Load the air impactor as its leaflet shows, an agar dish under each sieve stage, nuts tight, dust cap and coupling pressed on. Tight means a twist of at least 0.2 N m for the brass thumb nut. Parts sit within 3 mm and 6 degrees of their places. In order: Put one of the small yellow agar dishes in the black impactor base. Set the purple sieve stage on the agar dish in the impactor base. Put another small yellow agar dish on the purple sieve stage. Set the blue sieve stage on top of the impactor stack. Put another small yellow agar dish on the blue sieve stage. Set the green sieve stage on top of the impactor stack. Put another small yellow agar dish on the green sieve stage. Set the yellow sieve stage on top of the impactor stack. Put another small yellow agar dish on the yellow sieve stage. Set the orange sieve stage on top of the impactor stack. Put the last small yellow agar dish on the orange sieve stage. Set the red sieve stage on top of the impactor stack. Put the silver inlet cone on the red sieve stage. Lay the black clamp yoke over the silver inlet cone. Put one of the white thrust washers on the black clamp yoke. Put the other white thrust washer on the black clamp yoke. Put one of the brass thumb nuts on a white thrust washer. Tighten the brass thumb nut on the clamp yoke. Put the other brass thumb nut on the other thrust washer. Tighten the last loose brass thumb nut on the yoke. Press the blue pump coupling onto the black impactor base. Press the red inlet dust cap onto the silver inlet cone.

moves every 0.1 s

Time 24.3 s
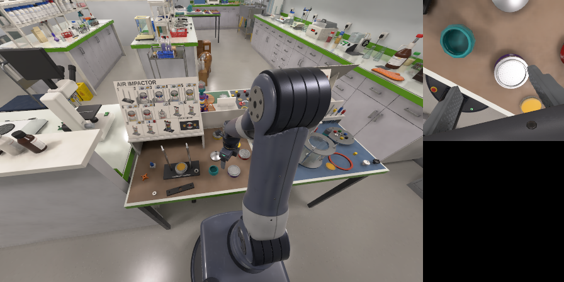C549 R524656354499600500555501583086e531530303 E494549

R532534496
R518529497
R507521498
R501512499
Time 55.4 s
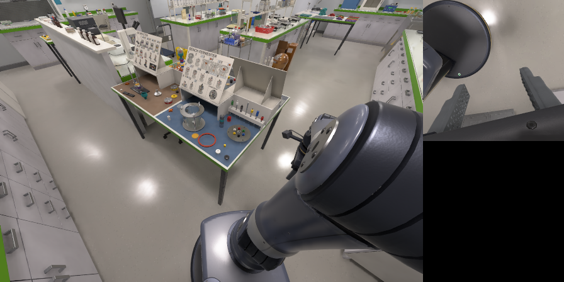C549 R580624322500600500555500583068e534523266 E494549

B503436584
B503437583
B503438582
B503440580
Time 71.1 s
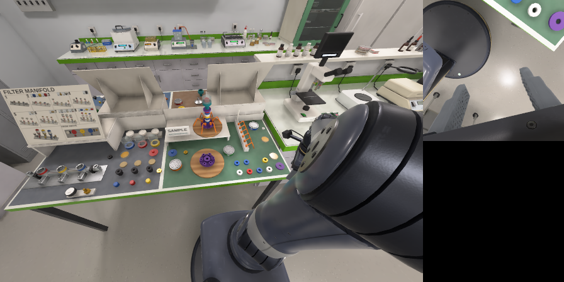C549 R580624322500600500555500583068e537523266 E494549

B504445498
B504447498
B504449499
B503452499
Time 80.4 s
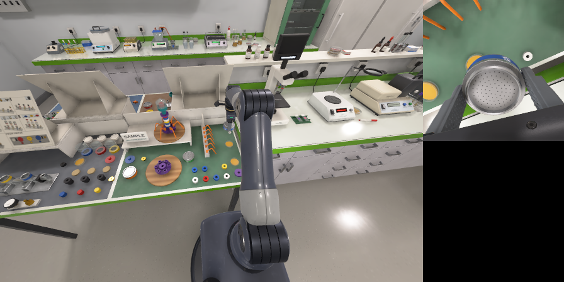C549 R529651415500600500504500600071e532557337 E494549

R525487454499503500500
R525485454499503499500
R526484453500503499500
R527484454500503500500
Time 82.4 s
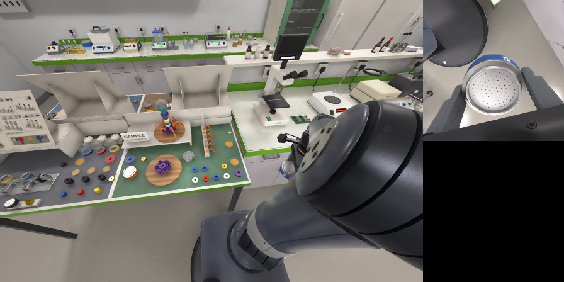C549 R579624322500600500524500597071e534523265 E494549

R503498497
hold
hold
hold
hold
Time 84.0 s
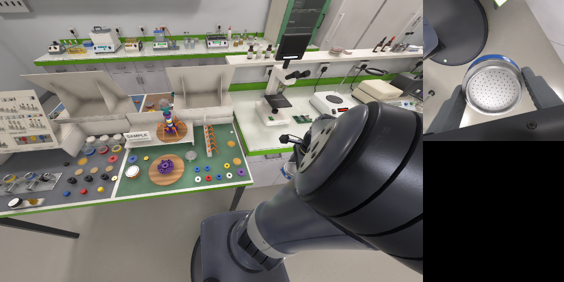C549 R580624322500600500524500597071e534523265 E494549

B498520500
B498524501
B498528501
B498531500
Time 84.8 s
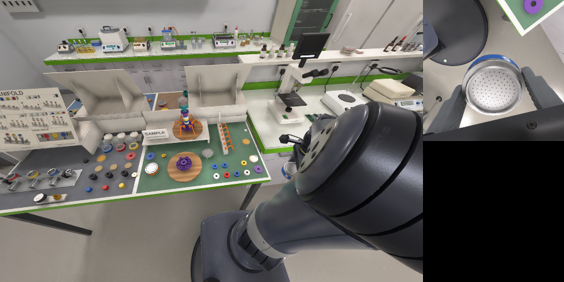C549 R580624322500600500524500597071e536523266 E494549

B496545500
B496549501
B496552501
B496554500
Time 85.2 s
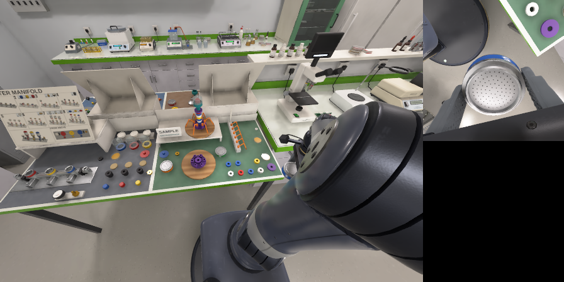C549 R580624322500600500524500597071e536523266 E494549

B496557500
B495559501
B495561501
B495562501
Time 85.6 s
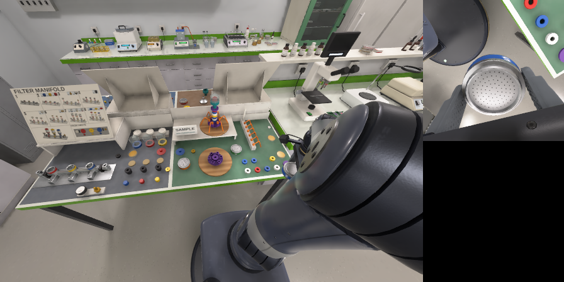C549 R580624322500600500524500597071e537523266 E494549

B495565501
B495567501
B495569501
B494570501
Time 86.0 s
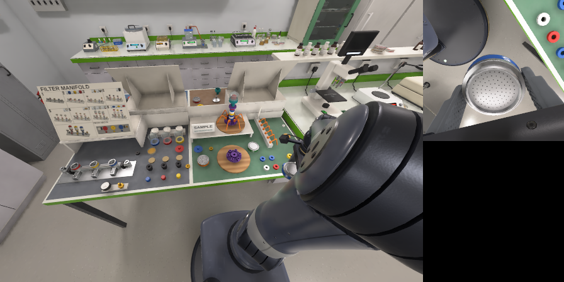C549 R580624322500600500524500597071e537523266 E494549

B494571500
B494573500
B495574501
B494574501
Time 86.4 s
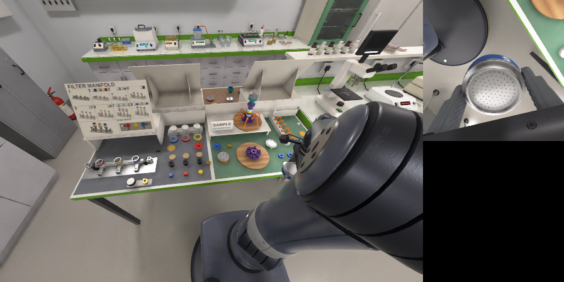C549 R580624322500600500524500597071e538523266 E494549

B494576501
B494576501
B494576501
B494575501
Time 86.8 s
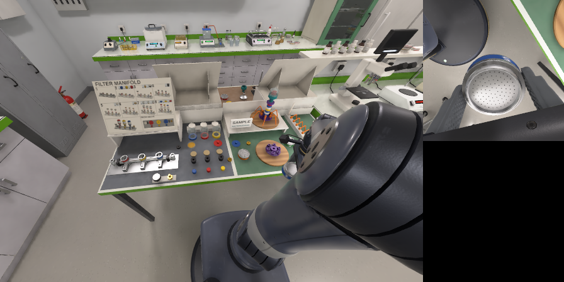C549 R580624322500600500524500597071e538523266 E494549

B494577501
B494577501
B494575501
B494575501
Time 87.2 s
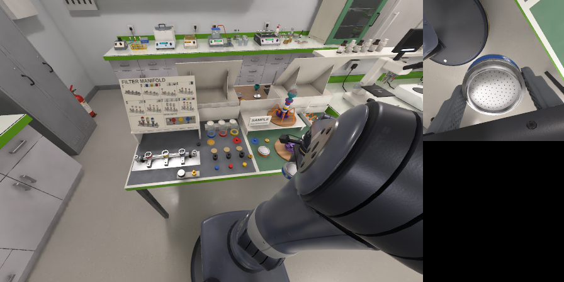C549 R580623322500600500524500597071e538523266 E494549

B494575501
B494575501
B494573501
B494572501
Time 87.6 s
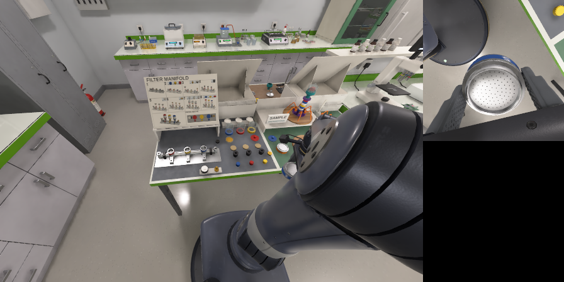C549 R580623322500600500524500597071e538523266 E494549

B495569501
B495569500
B495568500
B495566501
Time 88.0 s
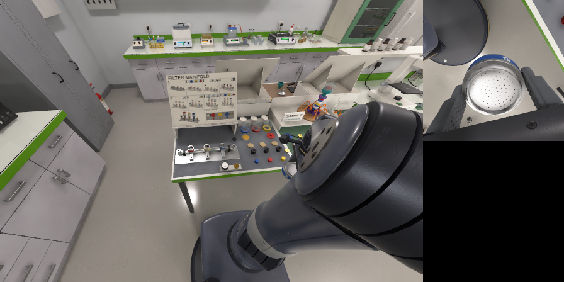C549 R580624322500600500524500597071e537523266 E494549

B495565501
B495562501
B495559501
B495558501
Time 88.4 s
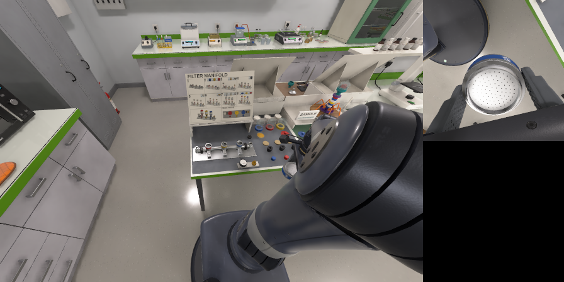C549 R580624322500600500524500597071e537523266 E494549

B496556500
B496553500
B496549501
B496547501
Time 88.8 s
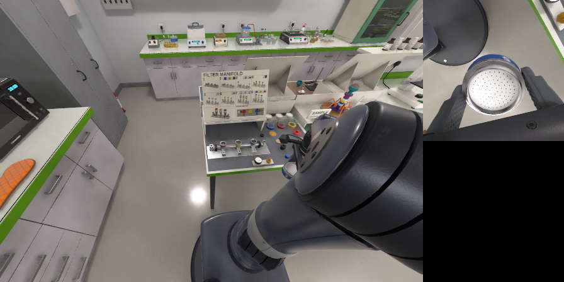C549 R580623322500600500524500597071e534523265 E494549

B496544500
B497542500
B497539501
B497536501
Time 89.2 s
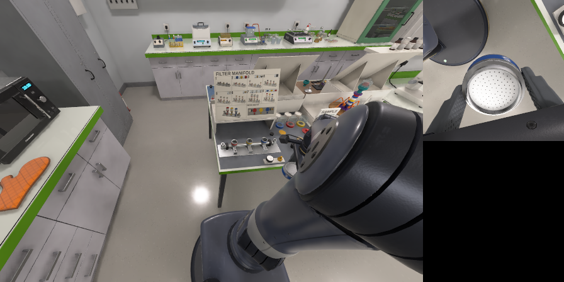C549 R580623322500600500524500597071e536523266 E494549

B497532500
B498528500
B498525500
B499522500
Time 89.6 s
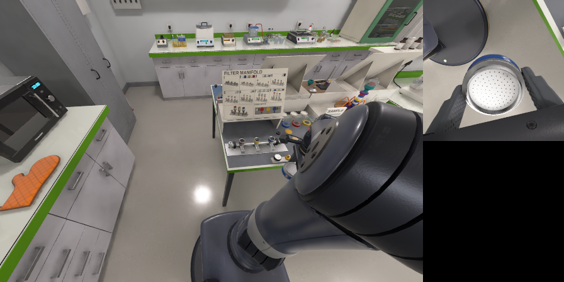C549 R580624322500600500524500597071e535523265 E494549

B499519501
B499515501
B499512500
B499509500
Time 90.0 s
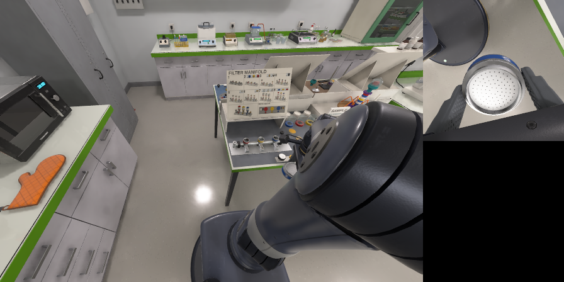C549 R580624322500600500524500597071e534523265 E494549

hold
B500502499
B500504495
B500508489
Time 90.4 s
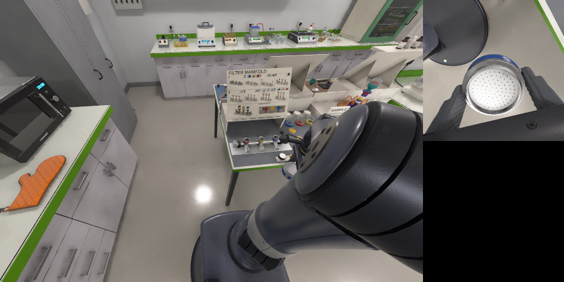C549 R580624322500600500524500597071e534523265 E494549

B500513482
B500519475
B500524468
B500528462
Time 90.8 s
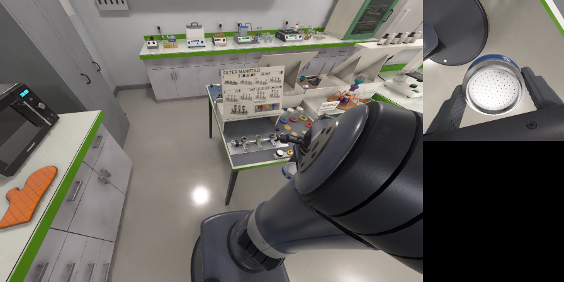C549 R580624322500600500524500597071e535523266 E494549

B500532456
B501536451
B501541445
B502545439
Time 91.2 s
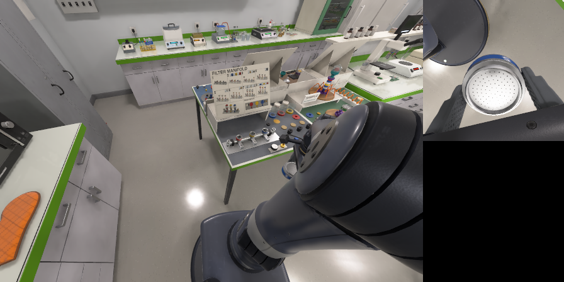C549 R580624322500600500524500597071e536523266 E494549

B502548435
B502551430
B502554427
B502556425
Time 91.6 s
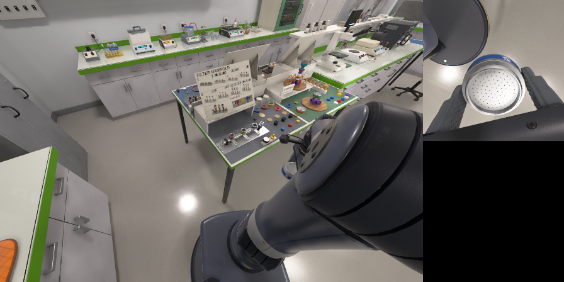C549 R580624322500600500524500597071e536523266 E494549

B503558421
B503560419
B503561417
B503562416
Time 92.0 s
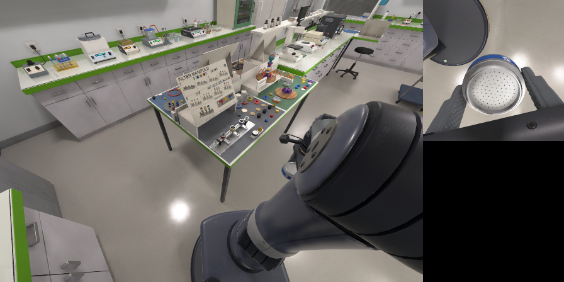C549 R580623322500600500524500597071e537523266 E494549

B504562416
B504562415
B503562415
B503562417
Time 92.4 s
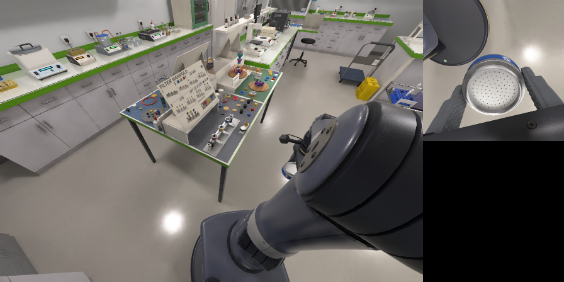C549 R580623322500600500524500597071e537523266 E494549

B503560420
B503558422
B503555425
B502554427
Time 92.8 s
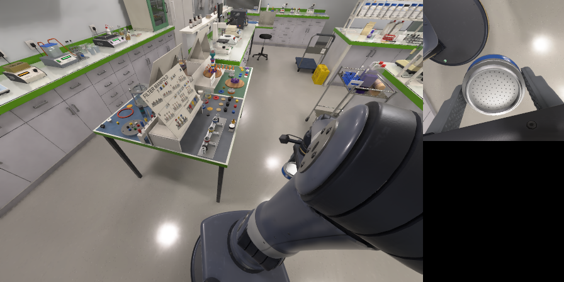C549 R580624322500600500524500597071e536523266 E494549

B502552430
B502548435
B502544440
B501541444
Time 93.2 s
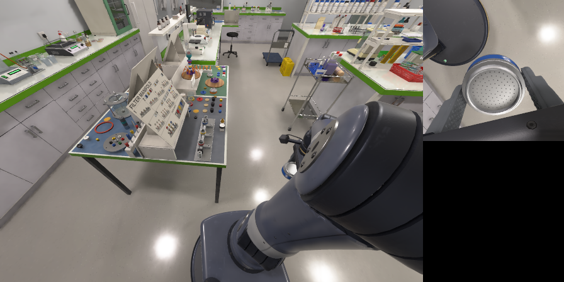C549 R580623322500600500524500597071e536523266 E494549

B501536451
B500533455
B500528462
B500523469
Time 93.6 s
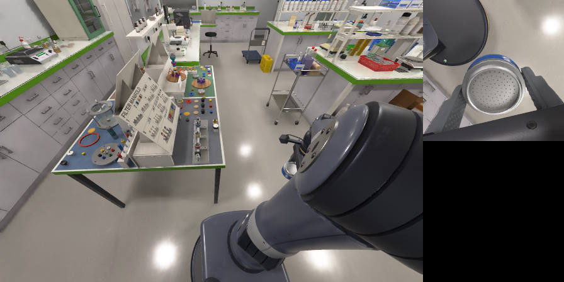C549 R580623322500600500524500597071e535523266 E494549

B500519475
B500513482
B500508488
B500504495
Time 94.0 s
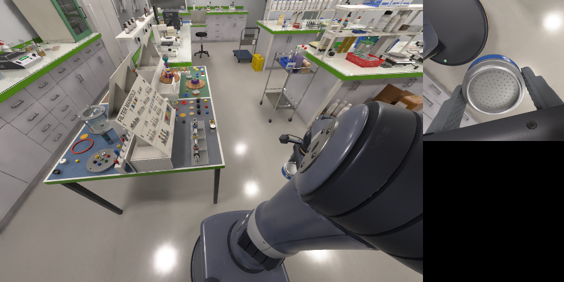C549 R580623322500600500524500597071e534523265 E494549

B500503499
B500506500
B500511500
B500515500
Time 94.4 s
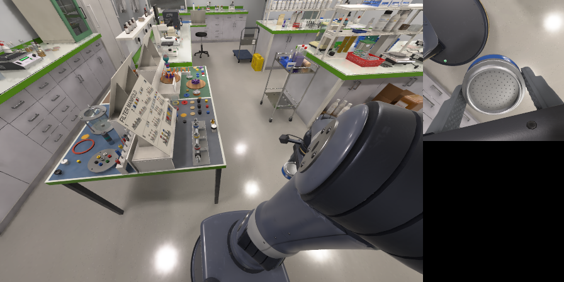C549 R580624322500600500524500597071e534523265 E494549

B500520500
B500524500
B500529500
B500534500
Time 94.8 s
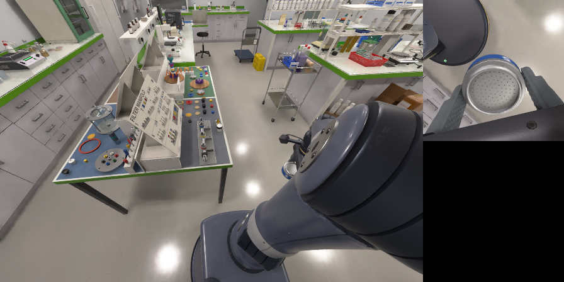C549 R580624322500600500524500597071e535523265 E494549

B500537500
B500541500
B500545500
B500550500
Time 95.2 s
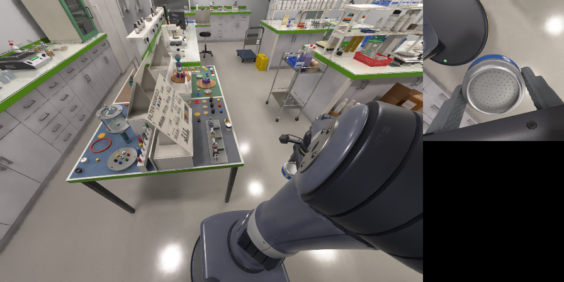C549 R580624322500600500524500597071e536523266 E494549

B500553500
B500556500
B500558500
B500562500
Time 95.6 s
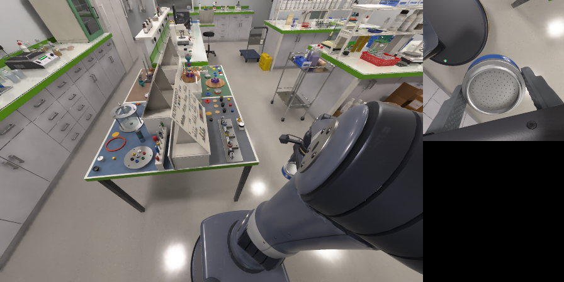C549 R580624322500600500524500597071e537523266 E494549

B500565500
B500567499
B500569499
B500571500
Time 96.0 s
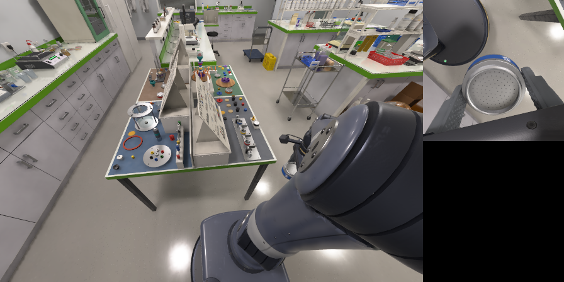C549 R580624322500600500524500597071e537523266 E494549

B500571500
B500573500
B500574500
B500575500
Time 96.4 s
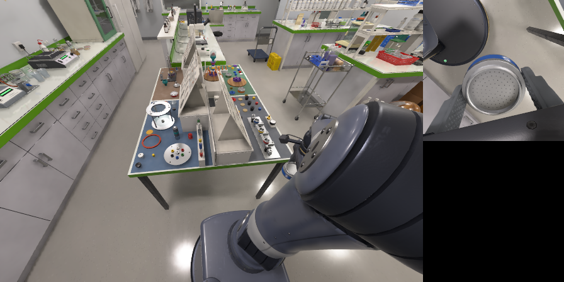C549 R580624322500600500524500597071e538523266 E494549

B500575500
B500575500
B500576500
B500575500
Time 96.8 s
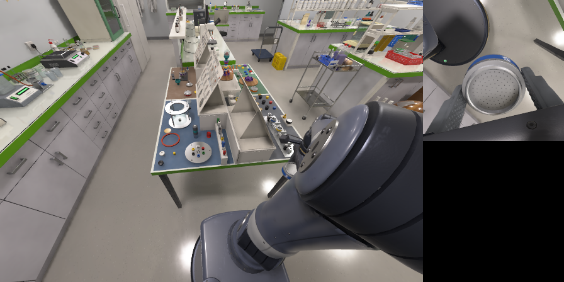C549 R580624322500600500524500597071e538523266 E494549

B500574499
B500572499
B500571500
B500569500
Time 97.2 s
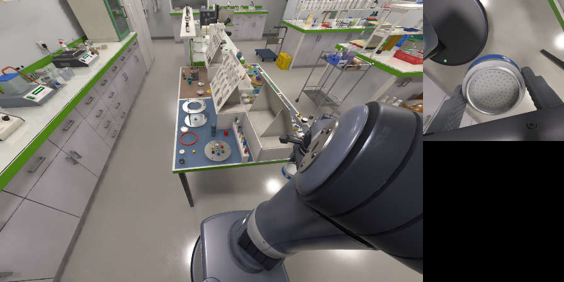C549 R580623322500600500524500597071e538523266 E494549

B500567500
B500566500
B500563500
B500560500
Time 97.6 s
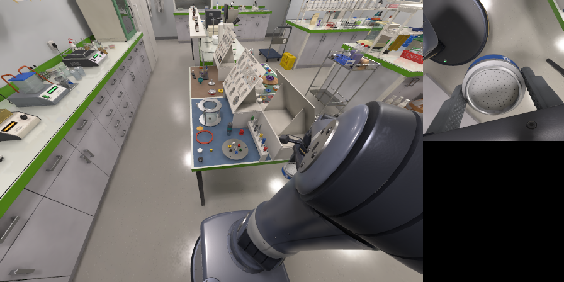C549 R580623322500600500524500597071e537523266 E494549

B500557500
B500553500
B500549500
B500547500
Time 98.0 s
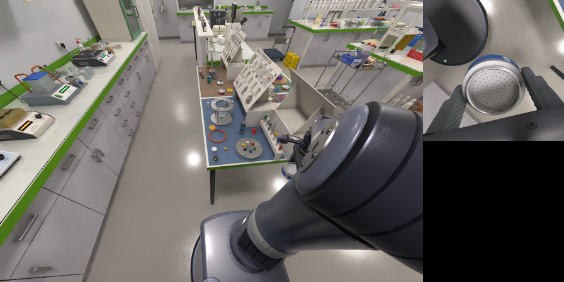C549 R580623322500600500524500597071e536523266 E494549

B500542500
B500538500
B500535499
B500530499
